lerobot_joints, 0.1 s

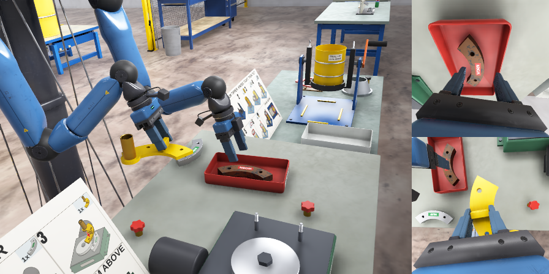R joints -40 5 127 -9 -110 -163, 422 22 173, 39 12 -91, 30 -95 0, 38. L joints -2 11 102 -3 -94 4, 564 207 78, 31 4 -95, -5 100 3, 64. Torso joints 736. Base. Camera 1049 -677 657, -50 73 -46, 84 53 -7
{"right_j1.pos": -39.6, "right_j2.pos": 5.3, "right_j3.pos": 126.7, "right_j4.pos": -9.4, "right_j5.pos": -109.6, "right_j6.pos": -162.7, "right_grip.pos": 40, "left_j1.pos": -2.5, "left_j2.pos": 11.1, "left_j3.pos": 101.6, "left_j4.pos": -3.3, "left_j5.pos": -94.5, "left_j6.pos": 4.3, "left_grip.pos": 68, "t1.pos": 736.2, "forward.pos": 0.0, "left.pos": 0.0, "turn_left.pos": 0.0}

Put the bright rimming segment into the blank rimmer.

{"right_j1.pos": -39.7, "right_j2.pos": 5.5, "right_j3.pos": 126.8, "right_j4.pos": -9.6, "right_j5.pos": -110.0, "right_j6.pos": -162.8, "right_grip.pos": 0, "left_j1.pos": 0.8, "left_j2.pos": 6.1, "left_j3.pos": 109.9, "left_j4.pos": 1.5, "left_j5.pos": -99.9, "left_j6.pos": -16.5, "left_grip.pos": 70, "t1.pos": 736.3, "forward.pos": 0.1, "left.pos": -0.1, "turn_left.pos": 0.0}
